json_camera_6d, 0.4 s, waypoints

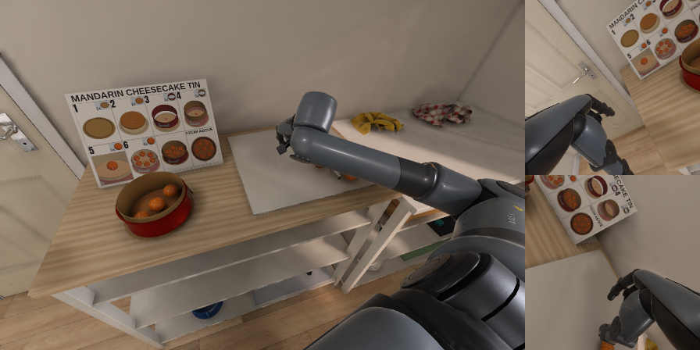R 89 -77 632, 25 53 81, -48 -65 58, 27, tips 17 17 123, 26 76 125, 6 44 75, -13 40 67. L -577 136 386, 0 73 68, 47 60 -64, 66, tips 17 11 123, 28 -100 125, 6 -44 75, -13 -40 67. Base. Head -28 43. Camera 516, 0 -73 -68
{"right": {"position": [0.089, -0.077, 0.632], "rotation": [-0.837, 0.539, -0.092, -0.485, -0.653, 0.581], "gripper": 0.027, "thumb": [0.017, 0.017, 0.123], "index": [0.026, 0.076, 0.125], "middle": [0.006, 0.044, 0.075], "ring": [-0.013, 0.040, 0.067]}, "left": {"position": [-0.577, 0.136, 0.386], "rotation": [0.883, -0.320, 0.344, 0.470, 0.603, -0.645], "gripper": 0.066, "thumb": [0.017, 0.011, 0.123], "index": [0.028, -0.100, 0.125], "middle": [0.006, -0.044, 0.075], "ring": [-0.013, -0.040, 0.067]}, "base": [0.000, 0.000, 0.000], "head": [-0.489, 0.749]}

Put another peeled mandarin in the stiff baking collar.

{"right": {"position": [0.211, -0.094, 0.725], "rotation": [-0.818, 0.550, 0.170, -0.355, -0.715, 0.603], "gripper": 0.027, "thumb": [0.017, 0.017, 0.123], "index": [0.026, 0.076, 0.125], "middle": [0.006, 0.044, 0.075], "ring": [-0.013, 0.040, 0.066]}, "left": {"position": [-0.577, 0.136, 0.387], "rotation": [0.883, -0.319, 0.345, 0.470, 0.603, -0.645], "gripper": 0.067, "thumb": [0.018, 0.010, 0.123], "index": [0.029, -0.103, 0.124], "middle": [0.006, -0.043, 0.075], "ring": [-0.013, -0.040, 0.067]}, "base": [0.000, 0.000, 0.000], "head": [-0.488, 0.750]}
